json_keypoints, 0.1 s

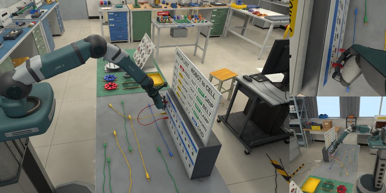R 766 154 162, 69 54 -48, -13 -56 -82, 0, tips 15 36 105, 18 59 108, 7 44 64. Base. Camera 354 -718 889, 24 77 -58, 96 -29 1
{"arm": {"points": [683.2, 89.1, 218.8, 767.7, 159.6, 169.9, 765.0, 148.2, 153.1], "thumb": [15.5, 35.9, 105.3], "index": [18.3, 59.1, 108.2], "middle": [6.6, 43.7, 64.4]}, "base": [0.0, 0.0, 0.000]}

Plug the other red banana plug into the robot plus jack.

{"arm": {"points": [689.7, 89.6, 218.3, 774.8, 159.4, 169.7, 772.3, 148.3, 153.3], "thumb": [19.6, 49.8, 96.8], "index": [21.5, 42.8, 97.7], "middle": [6.6, 44.8, 62.7]}, "base": [0.2, 0.0, 0.000]}
